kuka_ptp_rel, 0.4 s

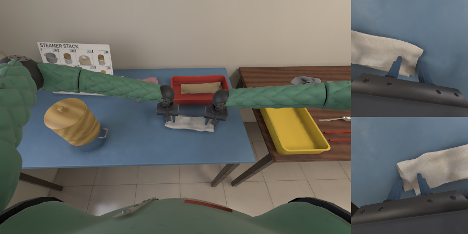R joints 72 50 -107 116 64 -64 80, 601 -197 15, 1 6 -100, 13 99 6, 39. L joints 75 32 -109 109 68 -66 76, 625 35 14, -1 -6 -100, 12 99 -6, 40. Torso joints 805. Base. Head 0 55. Camera 135 -1 753, 57 0 -82, 0 -100 0

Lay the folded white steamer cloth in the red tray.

R: PTP_REL {A1 -0.08, A2 -0.51, A3 0.18, A4 -0.01, A5 -0.04, A6 -0.32, A7 0.51}
R: GRIP(25.5)
L: PTP_REL {A1 -0.12, A2 -0.52, A3 0.16, A4 -0.26, A5 0.08, A6 -0.18, A7 0.28}
L: GRIP(27.4)
